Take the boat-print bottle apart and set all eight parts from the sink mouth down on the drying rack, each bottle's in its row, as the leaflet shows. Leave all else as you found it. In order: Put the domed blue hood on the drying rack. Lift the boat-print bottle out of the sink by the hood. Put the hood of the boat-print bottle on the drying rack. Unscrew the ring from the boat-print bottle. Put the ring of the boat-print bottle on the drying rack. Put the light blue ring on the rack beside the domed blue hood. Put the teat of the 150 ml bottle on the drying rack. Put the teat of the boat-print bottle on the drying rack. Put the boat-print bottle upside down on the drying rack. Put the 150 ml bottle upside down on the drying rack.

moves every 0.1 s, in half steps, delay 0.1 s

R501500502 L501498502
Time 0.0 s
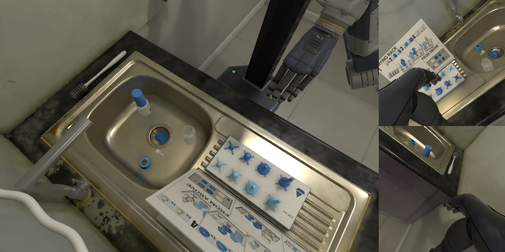C566 R485642477500600500434500425096t515488623i521606624m504606625r487607622l472604602e520583429 L565611334500600500567500575096t515512623i521394624m504394625r487393622l472396602e629620348

Re498514497
Re488534494
Re481548494
Re485540496
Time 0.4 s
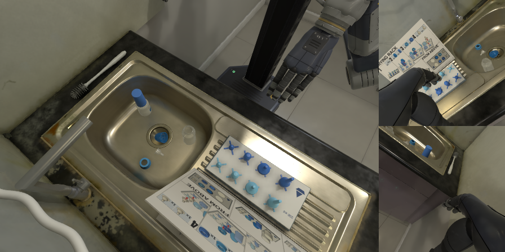C566 R485642477500600500434500425096t515488623i521606624m504606625r487607622l472604602e519586428 L565611334500600500567500575096t515512623i521394624m504394625r487393622l472396602e629620348

hold
hold
hold
B503502500
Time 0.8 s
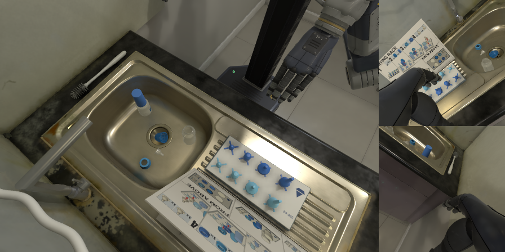C566 R485642477500600500434500425096t515488623i521606624m504606625r487607622l472604602e517591428 L565611334500600500567500575096t515512623i521394624m504394625r487393622l472396602e629620348

B512507500
B524514500
B535521500
B543526500
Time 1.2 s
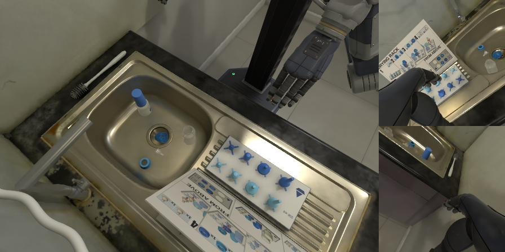C566 R483642470500600499433500425096t515488623i521606624m504606625r487607622l472604602e516591422 L563610328500600500567500575096t515512623i521394624m504394625r487393622l472396602e628620342

B549529500
R503498500 L503500500 B550530500
B548528500
B544525500
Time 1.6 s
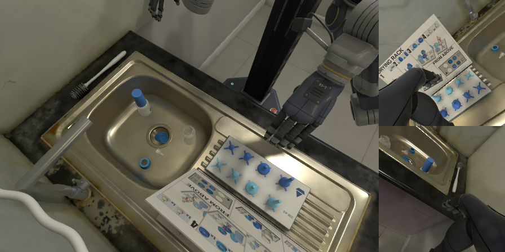C566 R479642447500600500434500425096t515488623i521606624m504606625r487607622l472604602e512591398 L559611305500600501567499575096t515512623i521394624m504394625r487393622l472396602e624620319

B537521500
B526516500
B515509500
hold
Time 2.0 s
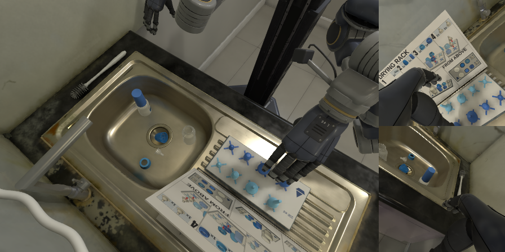C566 R475642428500600501434501425096t515488623i521606624m504606625r487607622l472604602e507591380 L555612285500600501567499575096t515512623i521394624m504394625r487393622l472396602e620620300

hold
hold
hold
hold
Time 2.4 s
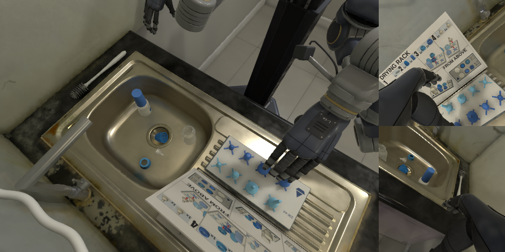C566 R475641429500600500433500425096t515488623i521606624m504606625r487607622l472604602e507591379 L555610287500600500567500574096t515512623i521394624m504394625r487393622l472396602e620620299

hold
hold
hold
L501498504 E499501
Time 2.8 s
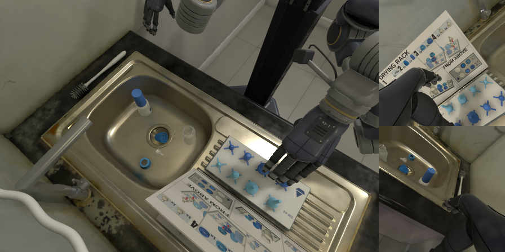C566 R475642428500600500434500425096t515488623i521606624m504606625r487607622l472604602e507591379 L555611285500600501567500575096t515512623i521394624m504394625r487393622l472396602e620620299

E491510
E480523
E475528
hold
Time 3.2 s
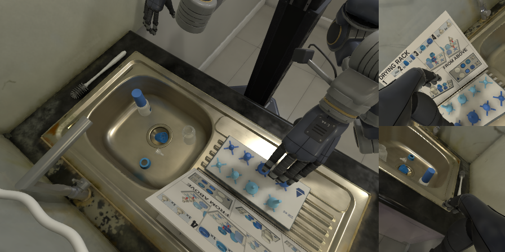C566 R475642428500600500433500425096t515488623i521606624m504606625r487607622l472604602e507591379 L555611286500600500567500575096t515512623i521394624m504394625r487393622l472396602e620621299

hold
hold
hold
hold
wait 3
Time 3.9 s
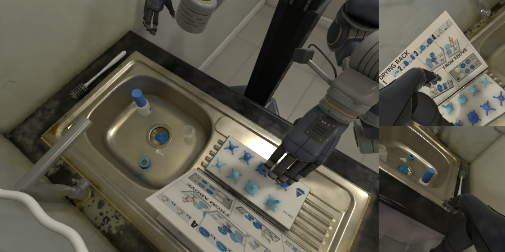C566 R475642428500600500434500425096t515488623i521606624m504606625r487607622l472604602e507591379 L555611286500600500567500575096t515512623i521394624m504394625r487393622l472396602e620621299

R501500501
Re500496497 L501500501e501500501
R501502501 Le503498503
R500502503e499488499 Le505496503
Re499486499 Le507496505
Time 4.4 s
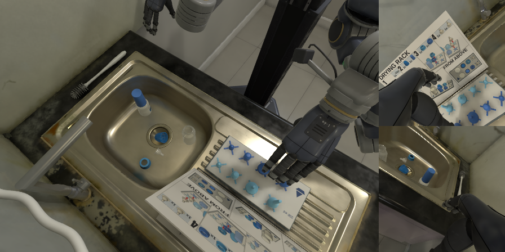C566 R475642428500600500434500425096t515488623i521606624m504606625r487607622l472604602e507590379 L555611286500600500567500575096t515512623i521394624m504394625r487393622l472396602e620620299

Re497484497 Le508496506
Re496482498 Le509496508
Re496480498 Le509494508
Re496480498 Le511494509
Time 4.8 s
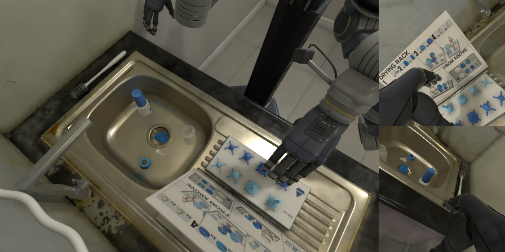C566 R475642428500600500434500425096t515488623i521606624m504606625r487607622l472604602e506586379 L555611286500600500567500575096t515512623i521394624m504394625r487393622l472396602e622619301

Re496480498 Le509494510
Re496478498 Le511492512
Re496478498 Le512492513
Re494478500 Le512490513
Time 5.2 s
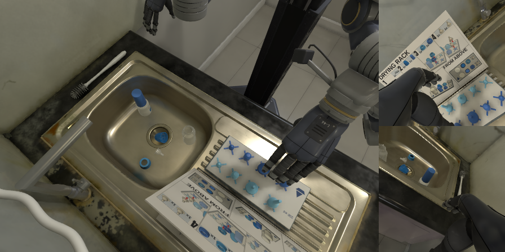C566 R475642428500600500434500425096t515488623i521606624m504606625r487607622l472604602e504582379 L555611286500600500567500575096t515512623i521394624m504394625r487393622l472396602e624617303

Re496478501 Le510490515
Re497480500 Le509490513
Re497482500 Le508492512
R501498501e497486500 Le506492510
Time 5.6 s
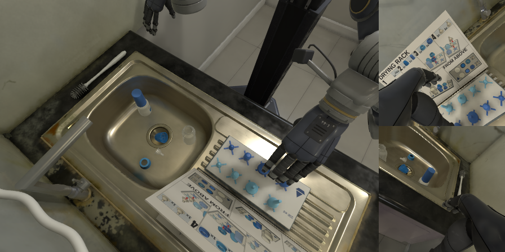C566 R475642428500600500433500425096t515488623i521606624m504606625r487607622l472604602e503577379 L555611286500600500567500575096t515512623i521394624m504394625r487393622l472396602e627615306

Re500488500 Le504492510
Re500490500 Le502494509
L500496503
hold
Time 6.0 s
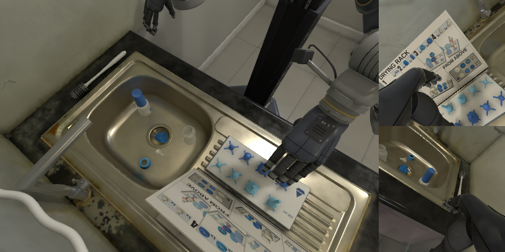C566 R475642428500600500434500425096t515488623i521606624m504606625r487607622l472604602e502574379 L555611286500600500567500575096t515512623i521394624m504394625r487393622l472396602e628614308

hold
hold
R500498470500496500500t500505501i500496501m500495500r500495500l500497502 L503498503
R498500438500492500500t500512501i500488501m500488500r500488500l500491505e574480463
R498502422500492500500t500512501i500486501m500488500r500488500e590472460
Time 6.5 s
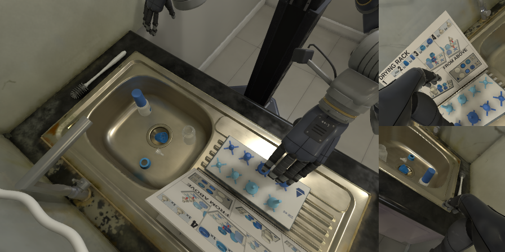C566 R475642426500600500434500425096t515489623i521604625m504605625r487605622l472604603e505574378 L555611286500600500567500575096t515512623i521394624m504394625r487393622l472396602e628614308

R498502422500492500500i500490500m500489500r500489500l501491504e588474467
R497502425499492501500t500510501i500497500m500497500r500495500e582482475
R497502428499492501500t500503500i500498500m500498500l500499500e576484483
R497502428500492500500t500509500i500495500m500497500r500499500l500499500e573486489
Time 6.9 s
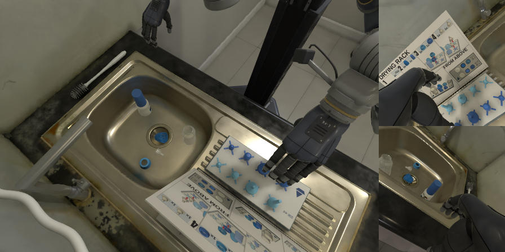C566 R474643408500600500439500421073t515503625i521590626m504591625r488591622l473593608e523569371 L555611285500600500567500575096t515512623i521394624m504394625r487393622l472396602e629614308

R496502426500492500500t501521499i500488500m500493500e566488493
R496502426499492501500t500503500i500498500m500498500e557488495
R496502426499492501500t500491500i500505500m500501500l499503499e545490500
R496502426500492500500e541494501
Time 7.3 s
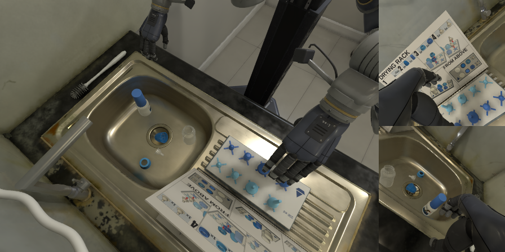C566 R473643394500600500444500417052t516517625i521582626m504587625r488590622l473588609e537566369 L555611286500600500567500575096t515512623i521394624m504394625r487393622l472396602e628614308

R496502426500490500500e535496501
R496502426499490501500e530498500
R496502426499492501500e525500502
R497502428499492501500e520502501
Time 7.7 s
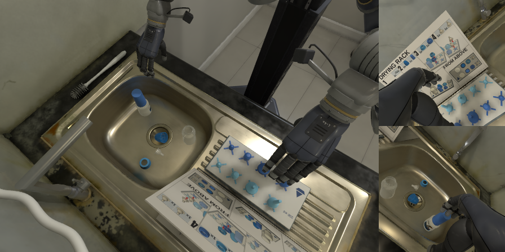C566 R472644375500600500450500413070t515504625i521589626m504589625r488590622l473590609e545564369 L555611286500600500567500575096t515512623i521394624m504394625r487393622l472396602e629614308

R497502428499492501500e514504501 L500498503
R497502428500492500500e508502501
R497502428500492500500e506504500
R496502426499492501500e504506499
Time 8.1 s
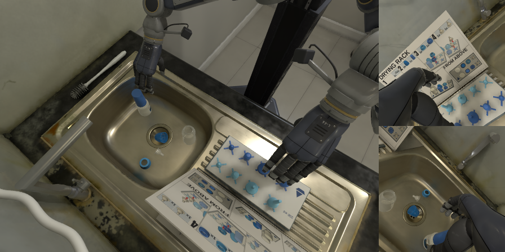C566 R472645360500600500455500411070t515504625i521589626m504589625r488590622l473590609e549565369 L555611286500600500567500575096t515512623i521394624m504394625r487393622l472396602e629614308

R497502433499492501500e499508499
R498500462
R499498490
hold
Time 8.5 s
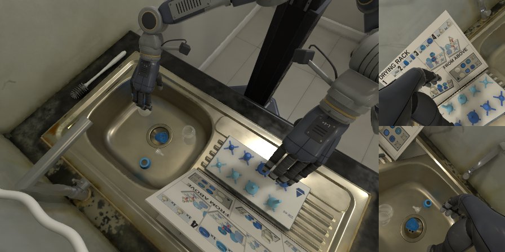C566 R471645344500600500460500408070t515504625i521589626m504589625r488590622l473590609e549566369 L555611285500600500567500575096t515512623i521394624m504394625r487393622l472396602e628614308

hold
hold
hold
R498500504
hold
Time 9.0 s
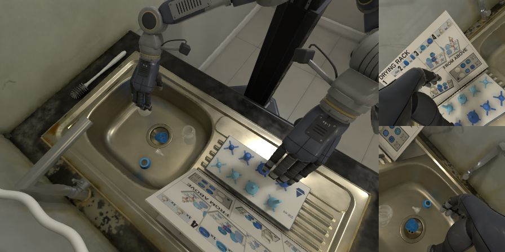C566 R471645344500600500460500408070t515504625i521589626m504589625r488590622l473590609e549566369 L555611286500600500567500575096t515512623i521394624m504394625r487393622l472396602e628614308

R500498506
hold
hold
hold
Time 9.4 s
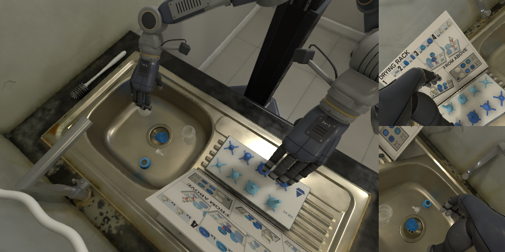C566 R471645345500600500460500408070t515504625i521589626m504589625r488590622l473590609e549566369 L555611286500600500567500575096t515512623i521394624m504394625r487393622l472396602e628614308

Re506522498
Re513558497
R500500503e520586498 Le497502497
Re518594503
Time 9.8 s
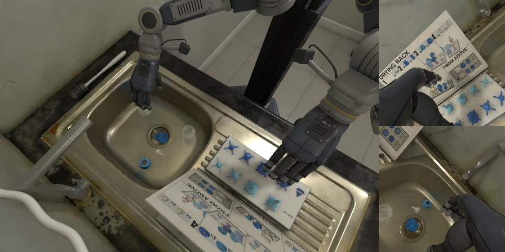C566 R471645345500600500460500408070t515504625i521589626m504589625r488590622l473590609e551571369 L555611286500600500567500575096t515512623i521394624m504394625r487393622l472396602e628614308

Re511596509
Re503600516
Re499594520
Re493590525
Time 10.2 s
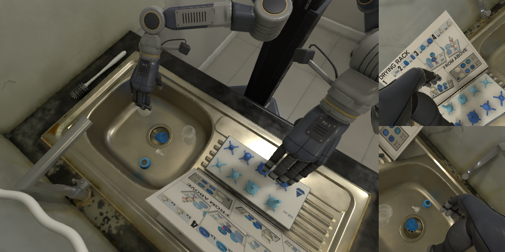C566 R471645345499600500460500408070t515504625i521589626m504589625r488590622l473590609e554592371 L555611286500600500567500575096t515512623i521394624m504394625r487393622l472396602e629614308

Re487588530
Re480584534
Re475580538
Re469574541
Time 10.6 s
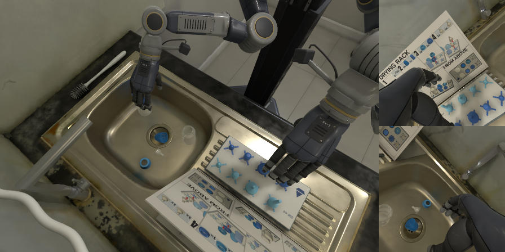C566 R471645345499600500460500408070t515504625i521589626m504589625r488590622l473590609e552611377 L555611285500600500567500575096t515512623i521394624m504394625r487393622l472396602e628614308

Re466566543
Re462560544
Re460554546
Re458548546
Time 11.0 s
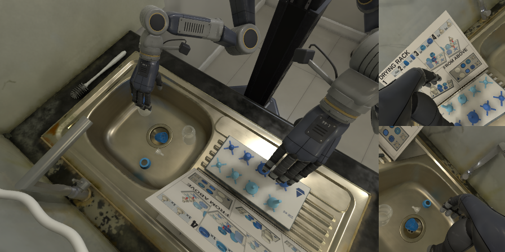C566 R471645345500600500460500408070t515504625i521589626m504589625r488590622l473590609e545626387 L555611286500600500567500575096t515512623i521394624m504394625r487393622l472396602e628614308

Re456542544
Re456536544
Re458528543
Re456524541
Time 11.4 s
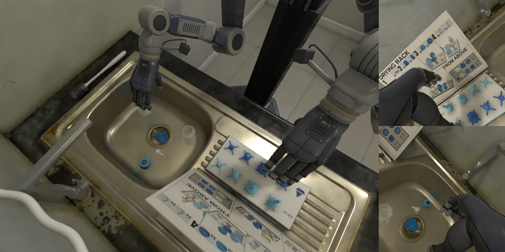C566 R471645345499600500460500408070t515504625i521589626m504589625r488590622l473590609e536636397 L555611286500600500567500575096t515512623i521394624m504394625r487393622l472396602e628614308

Re459520539
hold
Re490502509
hold
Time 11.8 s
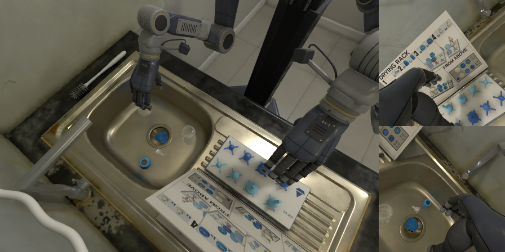C566 R471645345500600500460500408070t515504625i521589626m504589625r488590622l473590609e529640404 L555611286500600500567500575096t515512623i521394624m504394625r487393622l472396602e628614308

hold
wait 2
R500498500
R499494496499498501500e490500501
R497492487497498503500e483500505
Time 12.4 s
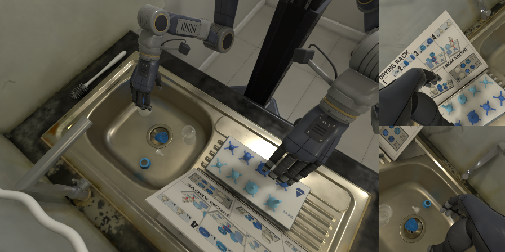C566 R471645344500600500460500408070t515504625i521589626m504589625r488590622l473590609e529640405 L555611286500600500567500575096t515512623i521394624m504394625r487393622l472396602e629614308

R494490481496498504500e478500509
R494488478494496505500e472500511
R493490477494496505500e468500515
R494494476496496504500e463498519
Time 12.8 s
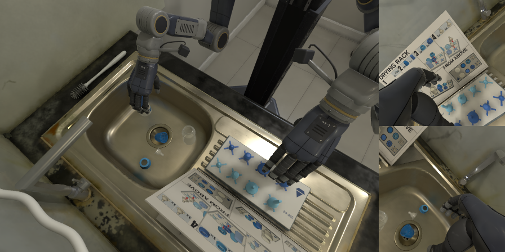C566 R469643340496600496462495407070t515504625i521589626m504589625r488590622l473590609e524640407 L555611286500600500567500575096t515512623i521394624m504394625r487393622l472396602e628614308

R497500476496496504500e460498522
R499508477497496503500e459500526
R500516482499496501500e459498529
R501524486500496500500e461496532
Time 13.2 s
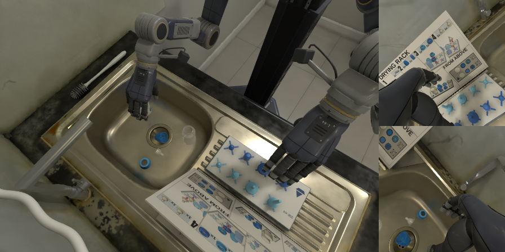C566 R469644334494600495465493406070t515504625i521589626m504589625r488590622l473590609e516640412 L555611286500600500567500575096t515512623i521394624m504394625r487393622l472396602e628614308

R502530493501498499500e464496532
R503536500502500496500e467496532
R503538503503500495500e471496531
R504540507505500493500e476496527
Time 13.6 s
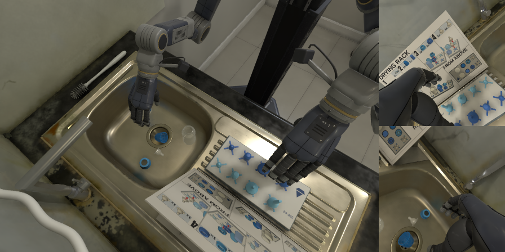C566 R469651332496600496466495406070t515504625i521589626m504589625r488590622l473590609e508639419 L555611286500600500567500575096t515512623i521394624m504394625r487393622l472396602e629614308

R504534507503500495500e480496523
R502528509503500497500e485498519
R502518509503500497500e489498512
R502510506e494498505
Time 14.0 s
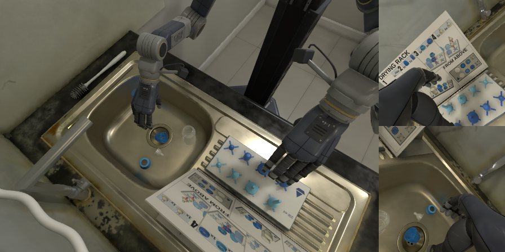C566 R470658333499600499466499406070t515504625i521589626m504589625r488590622l473590609e504639424 L555611286500600500567500575096t515512623i521394624m504394625r487393622l472396602e629614308

hold
R500500503
hold
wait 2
Re475488511
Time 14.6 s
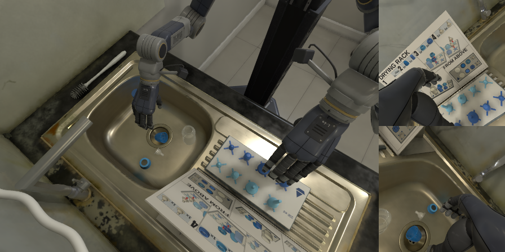C566 R470660334500600500466500406070t515504625i521589626m504589625r488590622l473590609e503639425 L555611286500600500567500575096t515512623i521394624m504394625r487393622l472396602e629614308

R501498501e458478522
Re453472526
Re453468523
Re453466523
